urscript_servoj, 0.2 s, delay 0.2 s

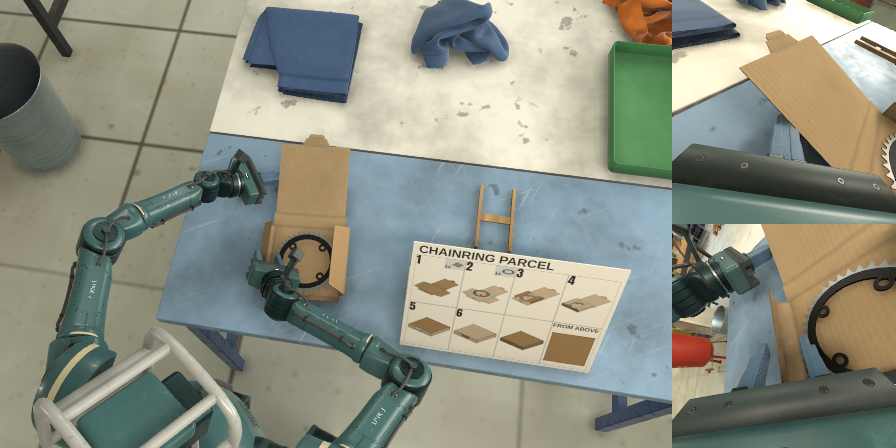R joints 59 16 -86 100 22 -53 -90, 482 109 51, 57 53 -63, 27 -84 -47, 41. L joints 78 30 -117 52 14 19 -102, 701 178 24, 64 -58 -49, -67 -74 0, 0. Torso joints 372. Base. Camera 88 -315 1455, 35 20 -92, 39 -92 -5
servoj([1.0331, 0.2843, -1.5082, 1.7500, 0.3800, -0.9335, -1.5681]) # right
rq_move(160) # right
servoj([1.3643, 0.5270, -2.0373, 0.8993, 0.2418, 0.3349, -1.7848]) # left
rq_move(255) # left
set_torso([0.372])
set_base([0.000, 0.000, 0.0000])

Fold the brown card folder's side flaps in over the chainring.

servoj([1.1103, 0.2096, -1.5830, 1.7186, 0.4094, -1.1286, -1.6409]) # right
rq_move(84) # right
set_base([0.000, 0.000, 0.0001])
